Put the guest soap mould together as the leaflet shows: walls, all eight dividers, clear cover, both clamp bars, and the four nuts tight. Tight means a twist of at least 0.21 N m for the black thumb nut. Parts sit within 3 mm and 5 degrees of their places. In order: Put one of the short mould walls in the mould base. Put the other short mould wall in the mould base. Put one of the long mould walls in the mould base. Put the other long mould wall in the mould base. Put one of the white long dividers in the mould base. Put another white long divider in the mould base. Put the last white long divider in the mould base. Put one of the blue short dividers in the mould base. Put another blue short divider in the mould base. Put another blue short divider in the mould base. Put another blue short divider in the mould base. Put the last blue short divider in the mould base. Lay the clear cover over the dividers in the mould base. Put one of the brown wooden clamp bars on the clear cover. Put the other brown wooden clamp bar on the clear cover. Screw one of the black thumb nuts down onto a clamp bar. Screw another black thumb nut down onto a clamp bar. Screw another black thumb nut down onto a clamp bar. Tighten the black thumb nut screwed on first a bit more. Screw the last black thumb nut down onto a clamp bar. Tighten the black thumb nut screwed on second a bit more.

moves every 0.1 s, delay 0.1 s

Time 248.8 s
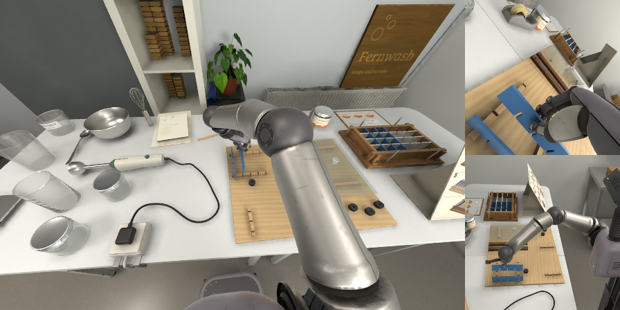C548 R509615361501600499599499510000t513535604i520547605m506547605r492534553e523542299 E494549

R517456486500502500500
R522470481500502500500r500500498e517469482
R522483481500502500500
R515494486500502500500r500500498
hold
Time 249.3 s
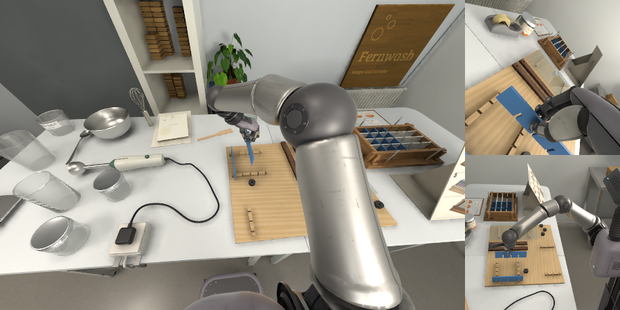C548 R515598357500600500600500508000t512535604i520546605m505547605r492534550e529529293 E494549

hold
Rr500501499
hold
hold
B500496500
